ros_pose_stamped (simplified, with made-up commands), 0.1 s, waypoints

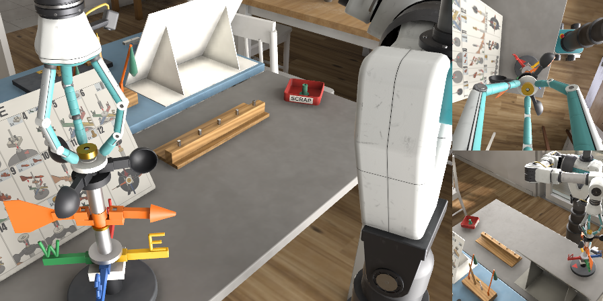R 434 216 1057, 0 0 -100, -87 50 1, 37, tips 0 -26 200, 21 13 199, -21 12 200. Base. Camera -72 625 1462, 45 -70 -55, -84 -54 0
pose: {position: {x: 0.4339, y: 0.2157, z: 1.0575}, orientation: {x: 0.499, y: -0.866, z: -0.002, w: 0.001}}
gripper: {position: 0.0374}
thumb: {thumb_x: 0.0000, thumb_y: -0.0258, thumb_z: 0.1997}
index: {index_x: 0.0214, index_y: 0.0127, index_z: 0.1992}
middle: {middle_x: -0.0215, middle_y: 0.0120, middle_z: 0.1999}
base: {forward: 0.0000, left: 0.0000, turn_left: 0.000}

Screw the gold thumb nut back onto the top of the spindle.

pose: {position: {x: 0.4341, y: 0.2163, z: 1.0581}, orientation: {x: 0.836, y: -0.549, z: 0.001, w: -0.001}}
gripper: {position: 0.0366}
index: {index_x: 0.0214, index_y: 0.0127, index_z: 0.1991}
middle: {middle_x: -0.0215, middle_y: 0.0121, middle_z: 0.1998}
base: {forward: 0.0009, left: -0.0008, turn_left: 0.000}
